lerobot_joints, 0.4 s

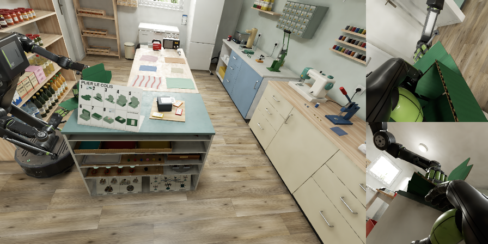R joints -2 21 7 66 128 -87 -113, 384 -212 797, 38 83 -41, 17 37 91, 76, tips 15 1 125, 21 92 125, 4 92 125, -12 92 122, -28 94 108. L joints 56 5 -53 60 91 -83 -86, 476 -75 885, 2 -25 -97, 56 80 -20, 59, tips 14 15 121, 21 -58 125, 4 -60 125, -12 -60 121, -28 -77 109. Torso joints 442. Base. Camera 1001 -1382 1701, 21 75 -63, 98 -17 12
{"right_j1.pos": -1.6, "right_j2.pos": 21.3, "right_j3.pos": 7.5, "right_j4.pos": 65.8, "right_j5.pos": 128.1, "right_j6.pos": -87.2, "right_j7.pos": -112.6, "right_grip.pos": 79, "right_thumb_x.pos": 14.7, "right_thumb_y.pos": 1.3, "right_thumb_z.pos": 124.6, "right_index_x.pos": 21.0, "right_index_y.pos": 91.8, "right_index_z.pos": 125.0, "right_middle_x.pos": 4.0, "right_middle_y.pos": 92.0, "right_middle_z.pos": 125.1, "right_ring_x.pos": -12.4, "right_ring_y.pos": 92.1, "right_ring_z.pos": 121.8, "right_little_x.pos": -27.7, "right_little_y.pos": 93.9, "right_little_z.pos": 107.5, "left_j1.pos": 56.4, "left_j2.pos": 4.8, "left_j3.pos": -52.9, "left_j4.pos": 59.7, "left_j5.pos": 91.4, "left_j6.pos": -83.3, "left_j7.pos": -86.4, "left_grip.pos": 62, "left_thumb_x.pos": 14.3, "left_thumb_y.pos": 15.2, "left_thumb_z.pos": 120.8, "left_index_x.pos": 20.7, "left_index_y.pos": -58.5, "left_index_z.pos": 125.4, "left_middle_x.pos": 3.8, "left_middle_y.pos": -59.8, "left_middle_z.pos": 125.1, "left_ring_x.pos": -12.4, "left_ring_y.pos": -59.9, "left_ring_z.pos": 121.1, "left_little_x.pos": -27.8, "left_little_y.pos": -76.5, "left_little_z.pos": 109.4, "t1.pos": 442.2, "forward.pos": 0.0, "left.pos": 0.0, "turn_left.pos": 0.0}

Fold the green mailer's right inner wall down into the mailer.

{"right_j1.pos": -3.6, "right_j2.pos": 21.5, "right_j3.pos": 8.4, "right_j4.pos": 73.1, "right_j5.pos": 128.2, "right_j6.pos": -84.2, "right_j7.pos": -108.1, "right_grip.pos": 78, "right_thumb_x.pos": 14.8, "right_thumb_y.pos": 1.4, "right_thumb_z.pos": 124.6, "right_index_x.pos": 20.9, "right_index_y.pos": 92.0, "right_index_z.pos": 125.0, "right_middle_x.pos": 4.0, "right_middle_y.pos": 92.2, "right_middle_z.pos": 125.1, "right_ring_x.pos": -12.4, "right_ring_y.pos": 92.3, "right_ring_z.pos": 121.8, "right_little_x.pos": -27.8, "right_little_y.pos": 94.1, "right_little_z.pos": 107.6, "left_j1.pos": 56.0, "left_j2.pos": 4.7, "left_j3.pos": -52.7, "left_j4.pos": 59.1, "left_j5.pos": 91.8, "left_j6.pos": -83.3, "left_j7.pos": -87.1, "left_grip.pos": 59, "left_thumb_x.pos": 16.4, "left_thumb_y.pos": 11.9, "left_thumb_z.pos": 122.3, "left_index_x.pos": 20.8, "left_index_y.pos": -58.5, "left_index_z.pos": 125.6, "left_middle_x.pos": 3.7, "left_middle_y.pos": -59.7, "left_middle_z.pos": 125.1, "left_ring_x.pos": -11.9, "left_ring_y.pos": -62.3, "left_ring_z.pos": 121.6, "left_little_x.pos": -28.1, "left_little_y.pos": -76.9, "left_little_z.pos": 109.5, "t1.pos": 442.1, "forward.pos": 0.0, "left.pos": 0.0, "turn_left.pos": 0.0}
